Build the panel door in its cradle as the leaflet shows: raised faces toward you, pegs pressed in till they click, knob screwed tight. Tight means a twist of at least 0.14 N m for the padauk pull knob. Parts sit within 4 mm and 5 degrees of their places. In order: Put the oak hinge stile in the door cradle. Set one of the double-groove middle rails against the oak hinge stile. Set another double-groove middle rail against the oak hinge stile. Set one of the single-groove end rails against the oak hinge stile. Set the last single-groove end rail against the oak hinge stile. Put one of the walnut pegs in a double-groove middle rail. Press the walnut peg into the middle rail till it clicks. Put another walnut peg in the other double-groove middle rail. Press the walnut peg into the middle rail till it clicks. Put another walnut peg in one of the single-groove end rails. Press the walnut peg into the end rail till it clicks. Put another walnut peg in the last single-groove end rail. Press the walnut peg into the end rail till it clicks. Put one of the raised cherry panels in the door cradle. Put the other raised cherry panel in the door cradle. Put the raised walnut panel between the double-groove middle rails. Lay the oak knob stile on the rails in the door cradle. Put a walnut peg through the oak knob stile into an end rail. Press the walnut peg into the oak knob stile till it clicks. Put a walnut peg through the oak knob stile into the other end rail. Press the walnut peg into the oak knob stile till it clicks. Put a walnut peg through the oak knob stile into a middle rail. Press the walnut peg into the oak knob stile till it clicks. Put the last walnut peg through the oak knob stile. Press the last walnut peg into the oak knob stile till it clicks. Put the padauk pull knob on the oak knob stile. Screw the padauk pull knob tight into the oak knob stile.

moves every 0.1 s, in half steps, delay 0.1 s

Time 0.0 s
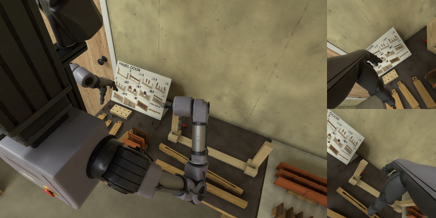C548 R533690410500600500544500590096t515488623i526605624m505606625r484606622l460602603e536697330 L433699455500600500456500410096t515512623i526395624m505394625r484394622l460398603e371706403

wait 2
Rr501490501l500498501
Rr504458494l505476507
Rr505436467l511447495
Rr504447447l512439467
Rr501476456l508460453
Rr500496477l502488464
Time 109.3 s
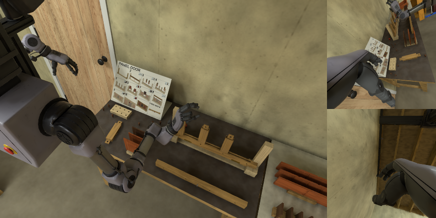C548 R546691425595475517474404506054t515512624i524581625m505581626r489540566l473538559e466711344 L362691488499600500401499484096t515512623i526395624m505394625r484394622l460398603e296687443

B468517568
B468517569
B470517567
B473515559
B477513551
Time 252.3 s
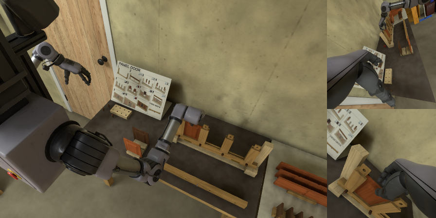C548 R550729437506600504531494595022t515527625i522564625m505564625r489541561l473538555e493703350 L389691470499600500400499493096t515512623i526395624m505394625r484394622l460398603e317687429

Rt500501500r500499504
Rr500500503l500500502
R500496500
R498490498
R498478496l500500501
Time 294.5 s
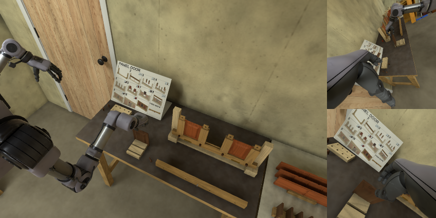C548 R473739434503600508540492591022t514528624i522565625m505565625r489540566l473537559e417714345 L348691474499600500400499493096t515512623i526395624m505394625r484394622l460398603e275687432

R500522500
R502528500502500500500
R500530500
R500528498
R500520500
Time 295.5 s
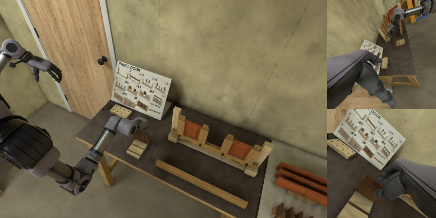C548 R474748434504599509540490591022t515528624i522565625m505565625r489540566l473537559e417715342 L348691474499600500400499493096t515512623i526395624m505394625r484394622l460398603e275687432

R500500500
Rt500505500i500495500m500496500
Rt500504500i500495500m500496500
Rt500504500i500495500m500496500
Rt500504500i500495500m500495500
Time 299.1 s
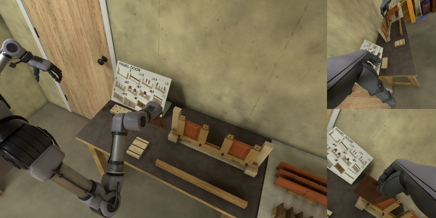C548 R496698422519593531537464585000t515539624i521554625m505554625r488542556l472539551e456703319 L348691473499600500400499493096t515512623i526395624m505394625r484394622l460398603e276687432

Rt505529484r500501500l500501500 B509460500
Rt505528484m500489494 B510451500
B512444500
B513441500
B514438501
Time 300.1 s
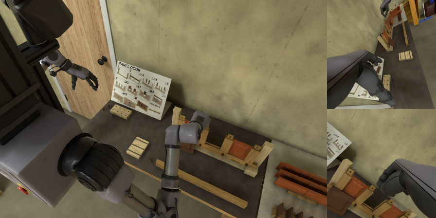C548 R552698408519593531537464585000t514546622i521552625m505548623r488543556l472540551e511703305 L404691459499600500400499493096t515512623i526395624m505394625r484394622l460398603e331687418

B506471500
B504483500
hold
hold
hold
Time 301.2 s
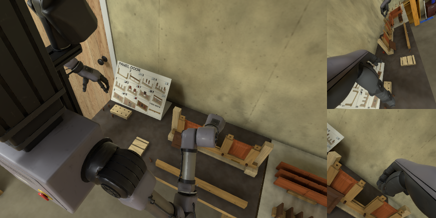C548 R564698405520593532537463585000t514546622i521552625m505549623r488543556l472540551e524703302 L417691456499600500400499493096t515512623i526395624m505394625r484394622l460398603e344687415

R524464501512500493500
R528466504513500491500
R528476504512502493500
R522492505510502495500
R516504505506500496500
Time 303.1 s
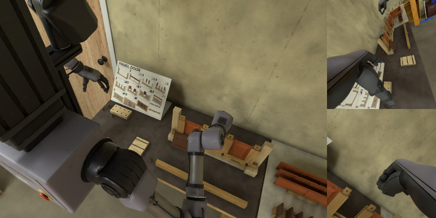C548 R573691406527586544534449579000t514546622i521552625m505549623r488543556l472540551e531697295 L417691456499600500400499493096t515512623i526395624m505394625r484394622l460398603e344687415

R496538502503508518500t503515492i499491496m500497497r500499502l500499502
R496554502506512526500t501492501i501508500m500513501r500499505l501498505
R494570500508516535500t500474503i502516501m500519502r500497507l500499506
R494580500508518541500t500474503i502518500r500498508l500499505
R494588500507518543500i501515500m500515502r500499505l500499504
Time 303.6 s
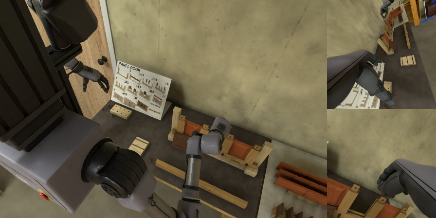C548 R571703407514588546551454573004t515540622i521559625m505559623r488541560l473538555e525701295 L417691456499600500400499493096t515512623i526395624m505394625r484394622l460398603e344687415

R492592498508516541500r500500503
R490594495508516539500t500498500
R488592495506516536500r500500501
R488596497508518539500
R488592497508518541500
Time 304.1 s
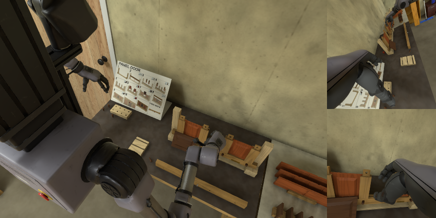C548 R567731406486584553577476559038t515520624i523573625m505573625r489540566l473537559e514707296 L417691456499600500400499493096t515512623i526395624m505394625r484394622l460398603e344687415

R490584497508518541500
R490582497507518543500
R488580501507520545500
R488578505507520545500
R487574513507520543500
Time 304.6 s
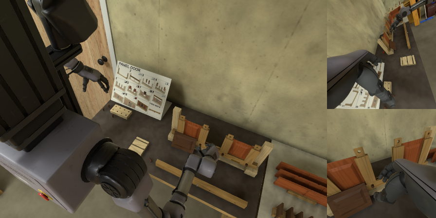C548 R563753407464568564590507543038t515520624i523573625m505573625r489540566l473537559e509710301 L417691456499600500400499493096t515512623i526395624m505394625r484394622l460398603e344687415

R487570519508518541500
R487562523508516537500
R489552523506514530500
R491536517503510522500
R495520512501506512500
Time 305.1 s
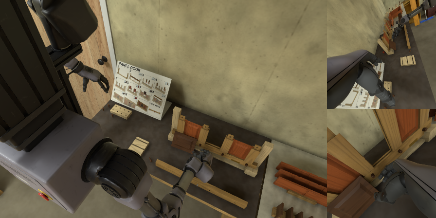C548 R559769413454549574588535531038t515520624i523573625m505573625r489540566l473537559e508711311 L417691456499600500400499493096t515512623i526395624m505394625r484394622l460398603e344687415

R498510504500502506500
hold
hold
hold
R496504506
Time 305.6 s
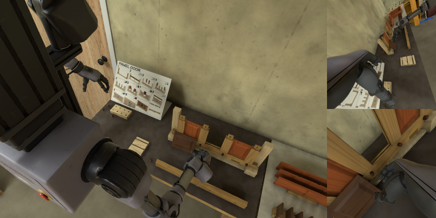C548 R559771414454547575587539530038t515520624i523573625m505573625r489540566l473537559e508711312 L417691456499600500400499493096t515512623i526395624m505394625r484394622l460398603e344687415

R491508512
R489510517502500498500
R487510519
R487510519
R485512519500502500500
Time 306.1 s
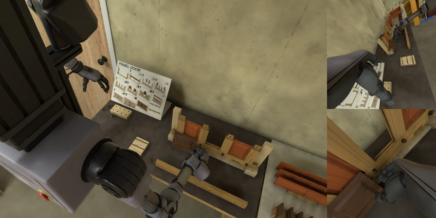C548 R556773418454546576588538530038t515520624i523573625m505573625r489540566l473537559e506712316 L417691456499600500400499493096t515512623i526395624m505394625r484394622l460398603e344687415

R487508515
R487506511
R490504507
R488502507
R490500505
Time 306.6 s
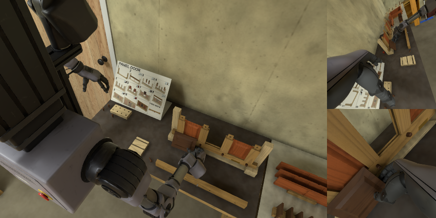C548 R553775421455546576588538529038t515520624i523573625m505573625r489540566l473537559e503712319 L417691456499600500400499493096t515512623i526395624m505394625r484394622l460398603e344687415

R492500504
hold
R498500500
Rt500502500i500499500m500498500
Rt500505500i500496500m500495500
Rt500505500
Rt500505500i500496500m500495500
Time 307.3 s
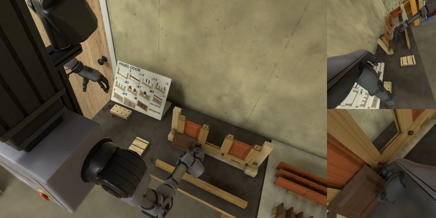C548 R551775422455546576588538529035t515522624i523572625m505572625r489540566l473537559e502713320 L417691456499600500400499493096t515512623i526395624m505394625r484394622l460398603e344687415

Rt500504500i500496500m500495500
Rt500504500i500496500m500495500
Rt500504500i500496500m500495500
Rt500504500i500496500m500495500
Rt500504500i500496500m500495500
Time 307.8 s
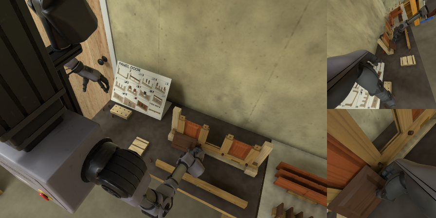C548 R551775422455546576588538529021t515529624i522565625m505564626r489540566l473537559e502713320 L417691456499600500400499493096t515512623i526395624m505394625r484394622l460398603e344687415

Rt500499500i500496501m500500499
Ri500496500
Rt500502499i500500499m500498499
Rt501509498i500499499m500495499r500500499
Rt501514497i500498499m500493499r500500497l500500498
Rt502516496i500495499m500493498
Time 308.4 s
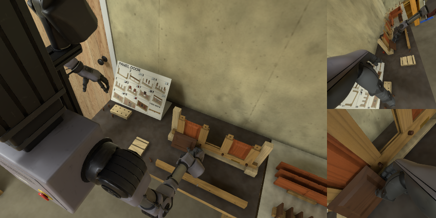C548 R551775422454546576588538530016t514531624i522562625m505561625r489540565l473537559e502713320 L417691456499600500400499493096t515512623i526395624m505394625r484394622l460398603e344687415

Rt502517495i499493498m500491496r500500497l500500497
R498498498t503525490i499489496m500487493r500500497
R496496494t504530487i499487495m500484492l500500498
R495494490r500500497l500500498
R491490485t505528489r500501497l500500498
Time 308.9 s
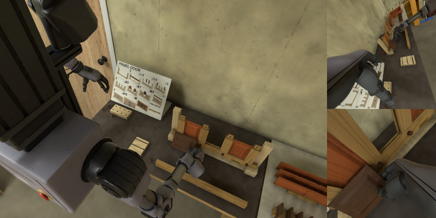C548 R550775421454546576588538530011t514534623i522560624m505560625r489540561l473537556e501713319 L417691456499600500400499493096t515512623i526395624m505394625r484394622l460398603e344687415

R489488481t505527489l500500498
R487486481r500501497l500501498
R483486481
R479486479t505520491i499488495m500484491r500501498l500501498
R477486479
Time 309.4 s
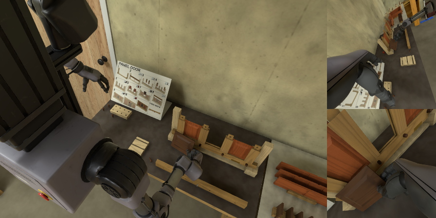C548 R547771415454547576588538530004t514540622i521559624m505559625r488542557l473538553e498714311 L417691456499600500400499493096t515512623i526395624m505394625r484394622l460398603e344687415

R475484478t504520491i499487495m500483491r500501499l500501499
R473482478
R471480476
R473476476t504521491i499489496m500486493l500501499
R479472477502500500500
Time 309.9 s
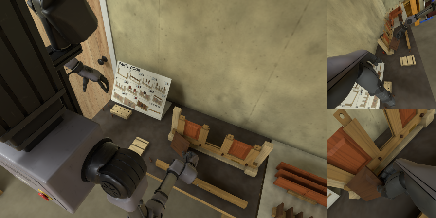C548 R539766409455547576588538529001t515540622i521556623m505555623r488543556l472539551e492714302 L417691456499600500400499493096t515512623i526395624m505394625r484394622l460398603e344687415

R485464477m500489494
R489460475t503524490i499488496m500489495
R491458477
R491460479
R493470484
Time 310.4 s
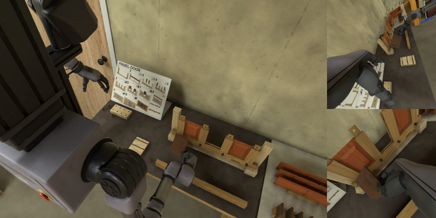C548 R536756403455546576588537529000t516539623i521556624m505552623r488543556l472540551e489713293 L417691456499600500400499493096t515512623i526395624m505394625r484394622l460398603e344687415

R495482488
R498490496t502524488i499487494
hold
hold
R500500500
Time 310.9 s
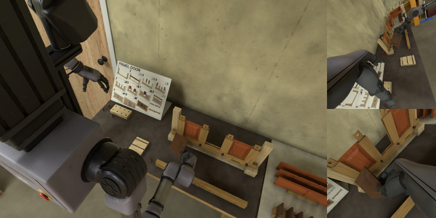C548 R535752401455546576588537530000t516539623i521555624m505552623r488543556l472540551e488712289 L417691456499600500400499493096t515512623i526395624m505394625r484394622l460398603e344687415

Rt502528487i499486494
R506490500500498496500t502530485i499485493m500488494
R514478501498494492500t503532484i499483493m500487493
R526458502497490484500
R536440500495486476500
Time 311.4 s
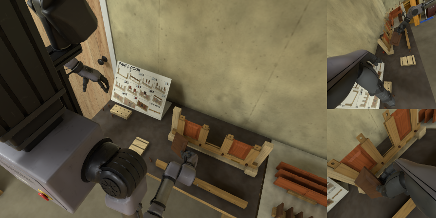C548 R537749401455549574589534532000t515539623i521555624m505553623r488543556l472540551e490711288 L417691456499600500400499493096t515512623i526395624m505394625r484394622l460398603e344687415

R544422501492482469500i499483492m500486493
R546414503492480463500
R544414505492478461500
R540414504490476459500
R540416504490476459500
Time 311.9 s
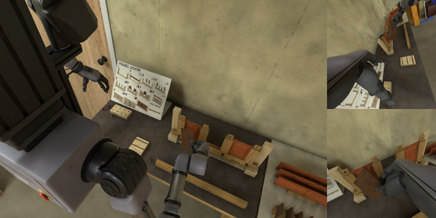C548 R549728400461569562588508547000t515539623i521555624m505552624r488543556l472540551e507707286 L417691456499600500400499493096t515512623i526395624m505394625r484394622l460398603e344687415

R536424504492476459500
R536424506491474457500
R534430508490476459500
R536432508491476457500
R536436506491474457500
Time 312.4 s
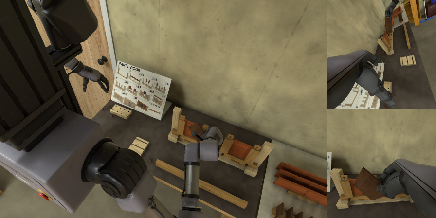C548 R559708401480586547572481567000t515539623i521555624m505553624r488543556l472540551e527697286 L417691456499600500400499493096t515512623i526395624m505394625r484394622l460398603e344687415

R536442508491474457500
R537448510491476457500
R539456512491476457500
R539464512492476459500
R537470512492478463500t503531484m500485491
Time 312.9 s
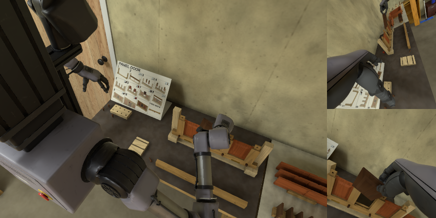C548 R571694403507593536542465583000t515539623i521555624m505553624r488543556l472540551e540689290 L417691456499600500400499493096t515512623i526395624m505394625r484394622l460398603e344687415

R531482510494482470500
R522496505495488478500
R512508503497492486500
R506512502
R502512500
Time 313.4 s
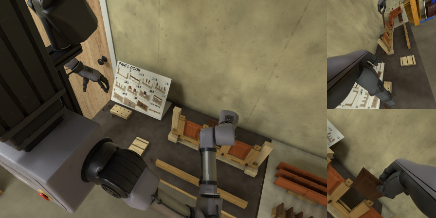C548 R578692405522592533522462590000t514539623i521555624m505553624r488543556l472540551e542687294 L417691456499600500400499493096t515512623i526395624m505394625r484394622l460398603e344687415

hold
hold
hold
R500500502502502500500
R502502504506506500500
R502502508508508502500
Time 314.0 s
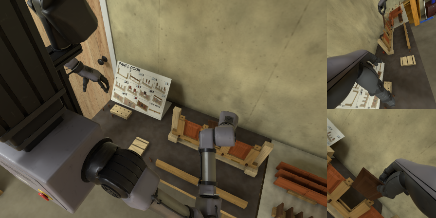C548 R578693405523591534524461589000t514539623i521555624m505553624r488543556l472540551e540689294 L417691456499600500400499493096t515512623i526395624m505394625r484394622l460398603e344687415

R502504508510510503500
R502504508510508501500
R498506506
R498506504502502500500
R500506502502500502500
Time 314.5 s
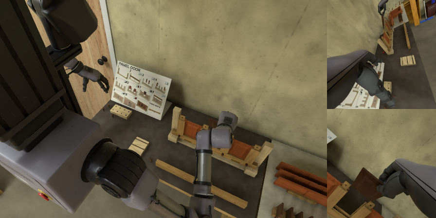C548 R578694407524589539529455585000t514539623i521555624m505553624r488543556l472540551e536693296 L417691456499600500400499493096t515512623i526395624m505394625r484394622l460398603e344687415

R502508500502498504500t504530485i499483491
R506508498
R506510500502498504500
R506510500
R506508500
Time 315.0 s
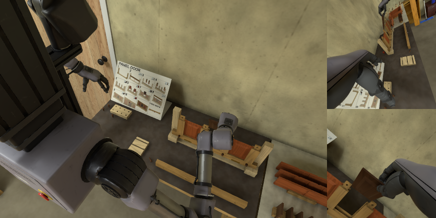C548 R579697408521589540530455584000t514539623i521554624m505553624r488543556l472540551e537693295 L417691456499600500400499493096t515512623i526395624m505394625r484394622l460398603e344687415

R504510502
R502510502502500502500
R502510502
R502510500
R500510500
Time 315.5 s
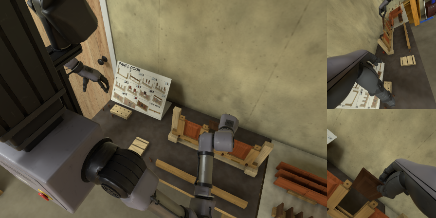C548 R580700408520589541530455584000t514539623i521554624m505553624r488543556l472540551e536694295 L417691456499600500400499493096t515512623i526395624m505394625r484394622l460398603e344687415

R500510496
R498508494
R496506492
R494504492
R494504492
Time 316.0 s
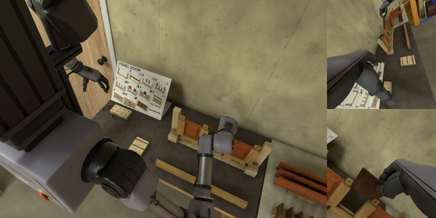C548 R580702407520589541530455584000t514539623i521554624m505553624r488543556l472540551e535694294 L417691456499600500400499493096t515512623i526395624m505394625r484394622l460398603e344687415

R497506490
R497504490
R496504492498498502500
R500502500494498504500
R504498506492500504500
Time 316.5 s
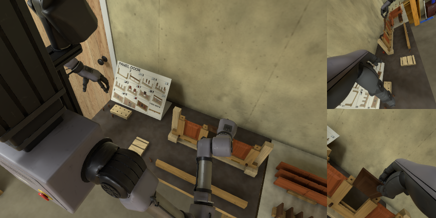C548 R578703404519589541530455584000t514539623i521554624m505553624r488543556l472540551e536692290 L417691456499600500400499493096t515512623i526395624m505394625r484394622l460398603e344687415

R503496510490500505500
R505496512490500505500
R505496512490500505500
R505496510490500505500
R505496510490500505500
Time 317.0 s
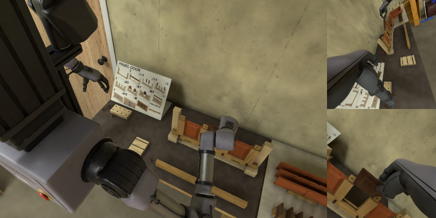C548 R580702407515593533532464588000t514539623i521554624m505553624r488543556l472540551e537693298 L417691456499600500400499493096t515512623i526395624m505394625r484394622l460398603e344687415

R503498512490500503500
R503498512490500503500
R505496512490500503500
R507494510490500505500
R505496510490500505500
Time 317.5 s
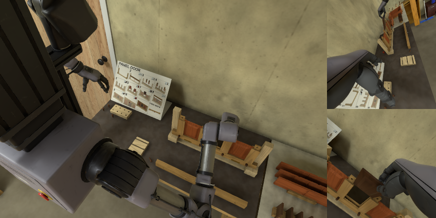C548 R581702409511596524533474591000t514539623i521554624m505553624r488543556l472540551e537695308 L417691456499600500400499493096t515512623i526395624m505394625r484394622l460398603e344687415

R505498510490500503500
R505498512492500504500
R505498512492500504500
R505500512490500503500
R505500512490500505500
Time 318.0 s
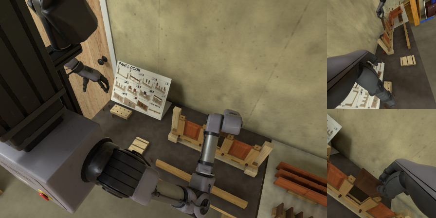C548 R582701412507599515534484593000t514539623i521554623m505553624r488543556l472540551e537695321 L417691456499600500400499493096t515512623i526395624m505394625r484394622l460398603e344687415

R505500512492500506500
R505502510492500504500
R505504510492500502500
R505504510494500504500
R505504510494500504500
